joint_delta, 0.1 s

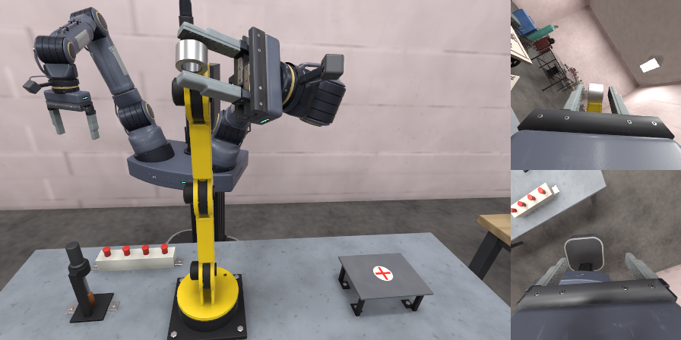R joints -22 8 -2 102 -19 78 25, 381 -172 309, 0 0 -100, 0 -100 0, 110. L joints 22 41 -4 36 -89 -72 147, 699 357 568, 68 -68 29, -54 -20 82, 47. Torso joints 505. Base. Camera 1002 503 593, -87 -18 -45, -23 97 5

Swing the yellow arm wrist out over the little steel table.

L499495500508500503498460 B500500500
